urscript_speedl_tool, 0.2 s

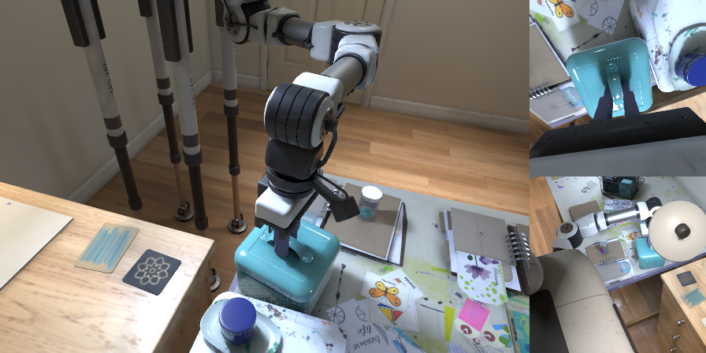R 46 420 351, 1 100 0, -53 1 -85, 18. Camera 528, 2 63 77, 100 -3 0

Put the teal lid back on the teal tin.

speedl(in_tool([-0.004, -0.003, 0.001, 0.00, 0.00, 0.00]), a=5)
rq_move(255)
